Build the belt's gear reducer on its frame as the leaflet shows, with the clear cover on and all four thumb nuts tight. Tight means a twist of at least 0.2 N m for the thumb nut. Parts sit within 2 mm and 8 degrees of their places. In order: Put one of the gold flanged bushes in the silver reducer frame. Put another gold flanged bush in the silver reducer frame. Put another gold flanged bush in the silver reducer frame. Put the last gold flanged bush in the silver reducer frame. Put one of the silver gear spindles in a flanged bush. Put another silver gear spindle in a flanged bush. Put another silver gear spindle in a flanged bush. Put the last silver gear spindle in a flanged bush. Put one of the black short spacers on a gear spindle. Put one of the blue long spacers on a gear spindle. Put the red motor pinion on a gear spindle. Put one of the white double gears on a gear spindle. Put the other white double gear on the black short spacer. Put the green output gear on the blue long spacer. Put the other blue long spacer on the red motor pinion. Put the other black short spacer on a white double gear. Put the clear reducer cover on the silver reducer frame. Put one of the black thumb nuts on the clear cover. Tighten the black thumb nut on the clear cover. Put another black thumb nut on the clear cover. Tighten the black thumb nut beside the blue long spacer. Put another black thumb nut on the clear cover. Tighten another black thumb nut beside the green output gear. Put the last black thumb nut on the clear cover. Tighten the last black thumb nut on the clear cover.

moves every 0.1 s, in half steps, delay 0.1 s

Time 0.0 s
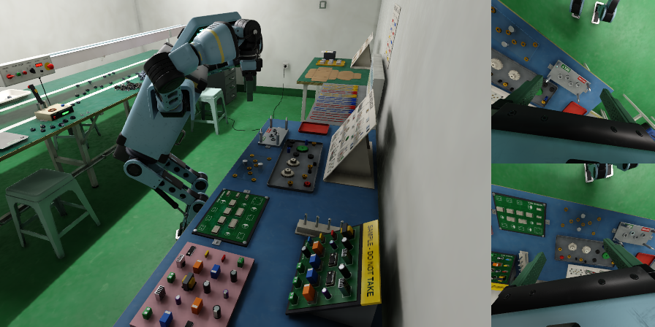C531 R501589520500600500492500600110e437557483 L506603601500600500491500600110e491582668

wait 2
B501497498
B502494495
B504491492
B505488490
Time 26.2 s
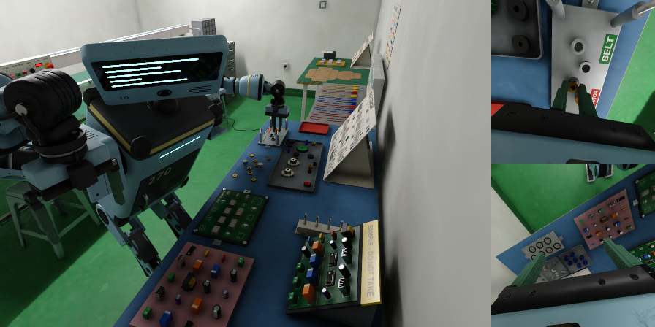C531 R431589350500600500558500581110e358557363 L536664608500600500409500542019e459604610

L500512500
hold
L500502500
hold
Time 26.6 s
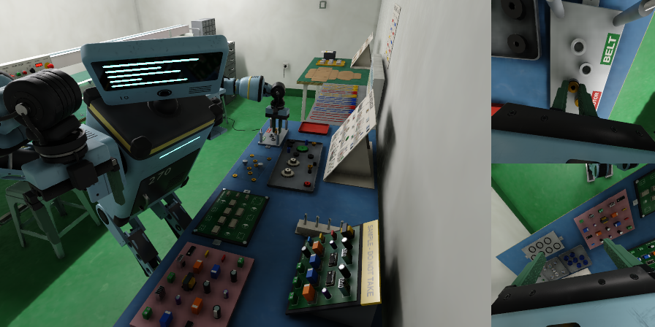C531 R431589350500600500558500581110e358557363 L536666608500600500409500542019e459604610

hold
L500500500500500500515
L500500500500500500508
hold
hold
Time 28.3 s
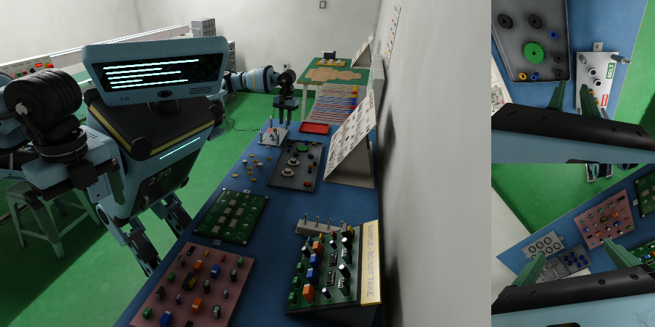C531 R431588350500600500558500581110e359557363 L545646581500600500417500556027e474601609

L534500402500518500504e573506486
L532500402500518500500
L532500402498518500500
L532502402498518500500
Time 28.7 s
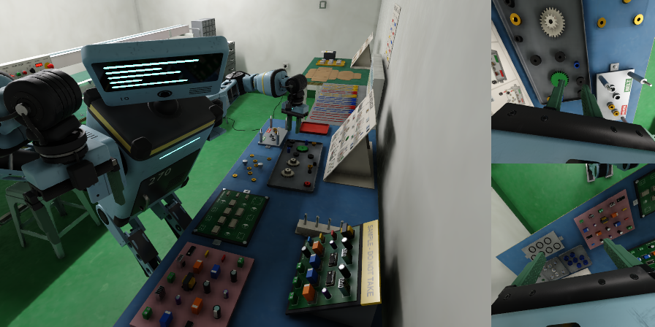C531 R431589350500600500558500581110e359557363 L552646560500600500426500567031e491601605

L534500402500518500500
L534500404500518500500
L534504404500518498503
L532510404500518498500
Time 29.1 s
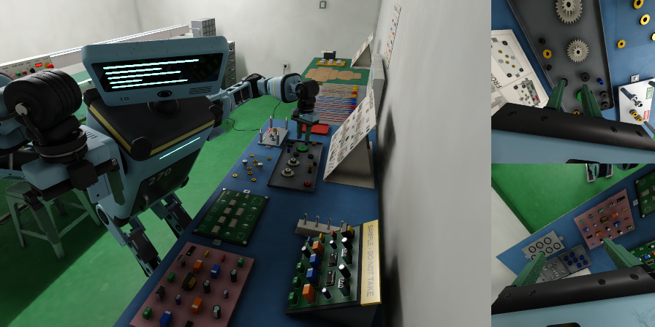C531 R431589350500600500558500581110e359557363 L560646538500600500436500577031e510603595

L528526419500516500500
L520548442498510500495
L510558465
L504554485500502498500
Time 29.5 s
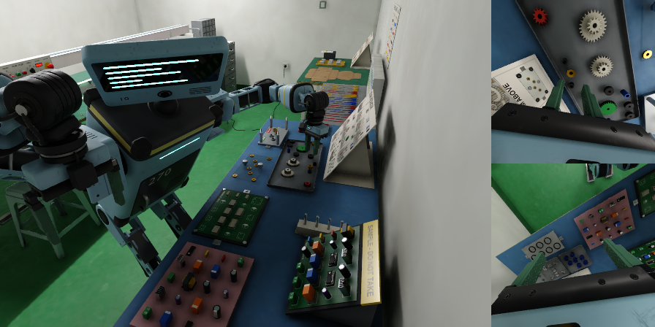C531 R431589350500600500558500581110e359557363 L565655525500600500442500582029e520606587

L502538496
L500522500
L500510500
hold
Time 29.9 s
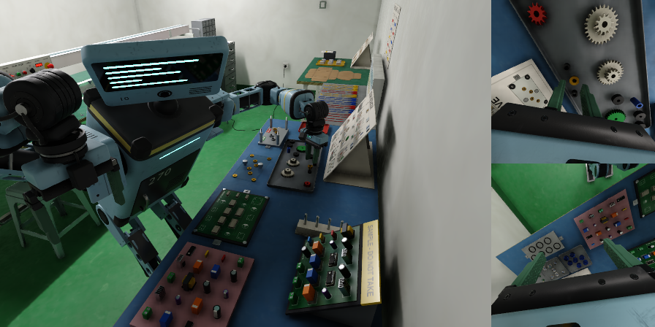C531 R431589350500600500558500581110e359557363 L565661524500600500443500582029e520607587

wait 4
L498506502
L498514502
L498524502
L498530502
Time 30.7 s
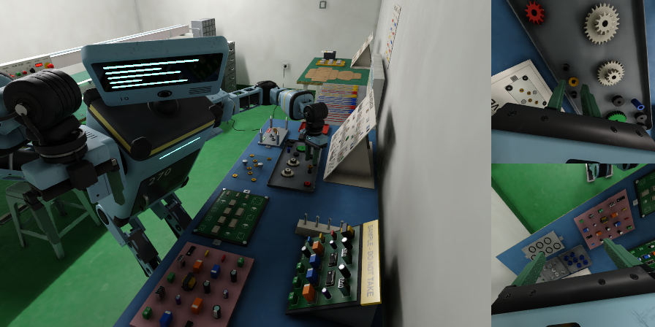C531 R431589350500600500558500581110e359557363 L565663524501600500443500582029e520607587

L500526502
L500518502
L500508500
hold
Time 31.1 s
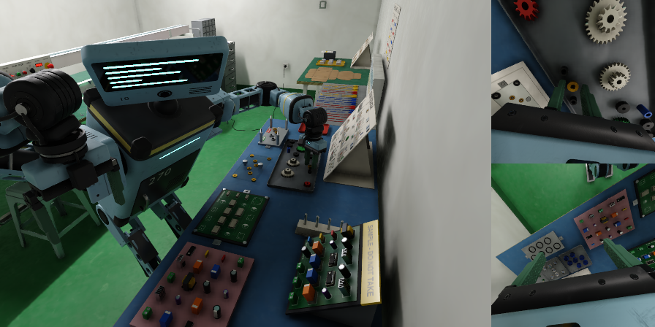C531 R431589350500600500558500581110e359557363 L565668525501600500443500582029e520608587

L500500500500500500471
hold
hold
hold
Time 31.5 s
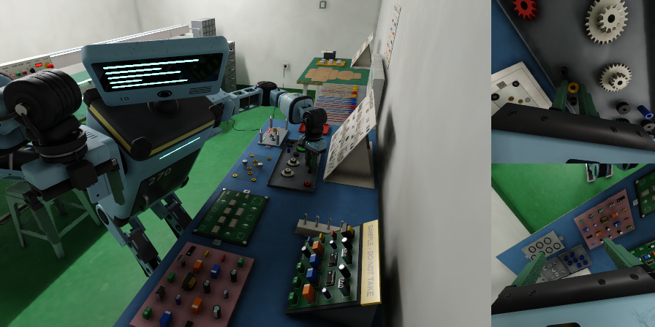C531 R431589350500600500558500581110e359557363 L565668525501600500443500582020e520608587

hold
hold
L500490500
L500476500
L500454500
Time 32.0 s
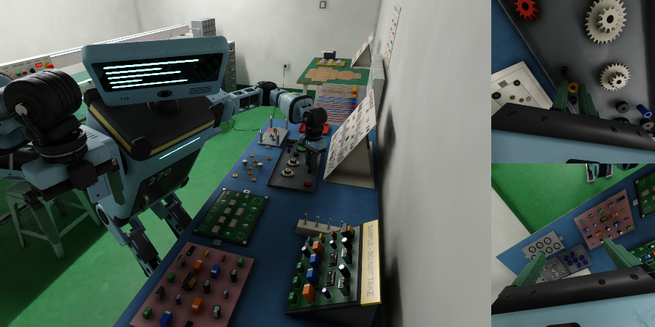C531 R431589350500600500558500581110e359557363 L565665525501600500443500582020e520607587

L498434502
L493418513
L487414530500496502500
L476434557500486502500
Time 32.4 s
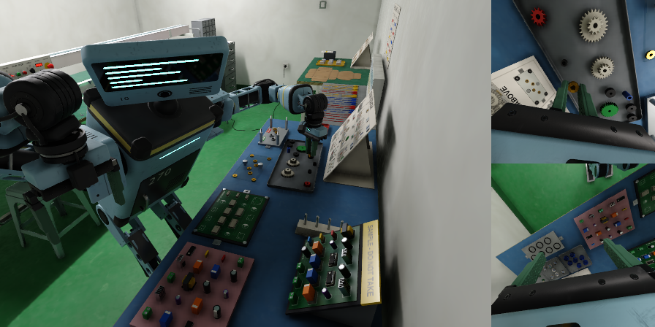C531 R431589350500600500558500581110e359557363 L563649528500600500442500581020e518605589

L464462580500476500500e435488551
L458484593500474500500e420492557
L456496595500476502500e411492554
L458500595500476500500e408488546
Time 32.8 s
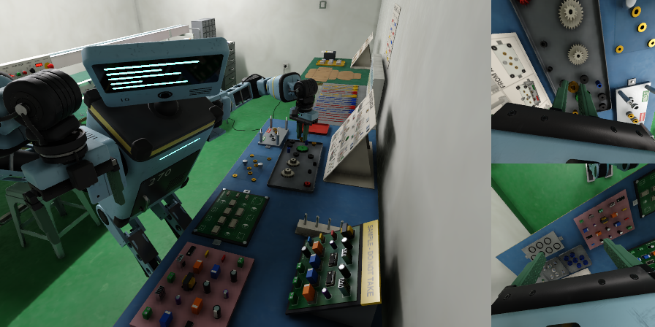C531 R431588350500600500558500581110e359557363 L554643547500600500428501569020e501602601

L456502595500474500500e404492540
L456500595500474500500e407498532
L458500595500474502500
L458500595500474502500
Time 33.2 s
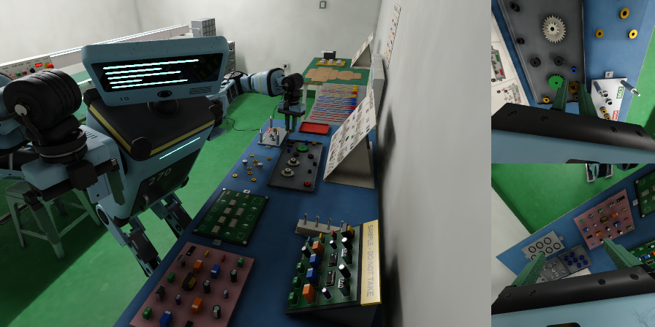C531 R431588350500600500558500581110e359557363 L544644568500600500416500554020e480601608

L456500595500474500500e411500514
L456500595502476500500e420500506
L458502595502476500500e428498502
L459508591500476500500e434504499
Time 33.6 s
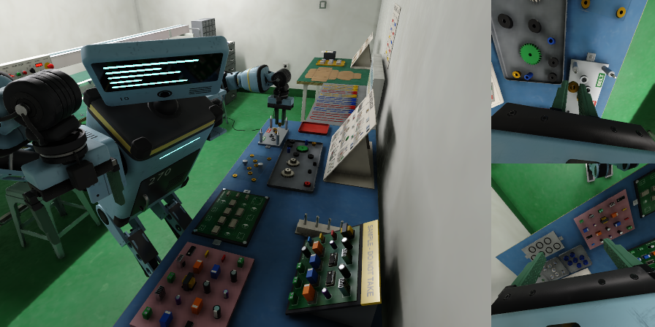C531 R431589350500600500558500581110e359557363 L534644589500600500407500537020e461601610

L465520582500476500500e443508498
L476546555e466514498
L489566525
L499564506502500500500
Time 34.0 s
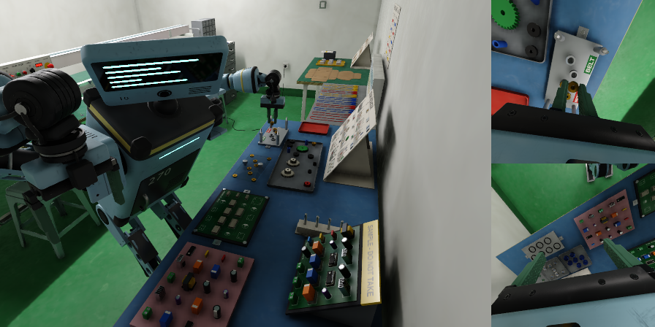C531 R431588350500600500558500581110e359557363 L529653601500600500404500527020e452604609

L500550500
L500532500
L500516500
L500506500
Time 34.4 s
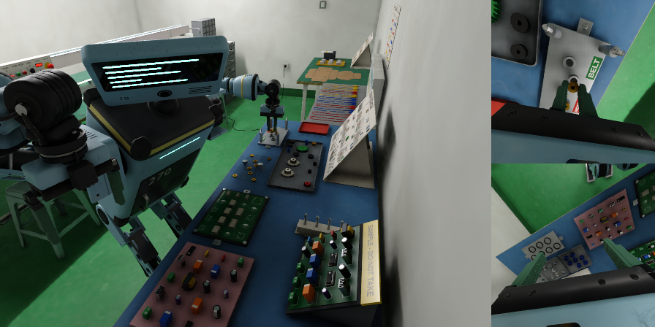C531 R431589350500600500558500581110e359557363 L529661601500600500404500526020e452605609

hold
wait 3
L500502500
L498506498
L498510498e498510500
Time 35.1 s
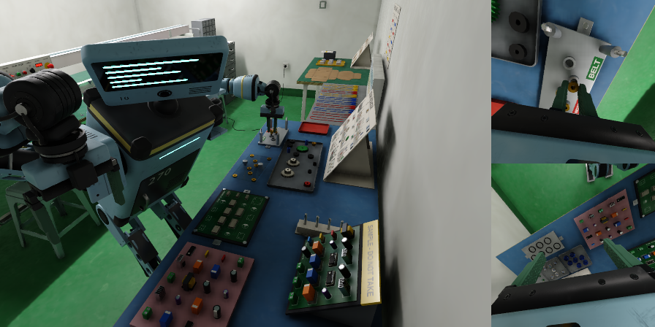C531 R431589350500600500558500581110e359557363 L528662601500600500404500526020e452605609

L500510500
L500510502
L500512500
L500510500
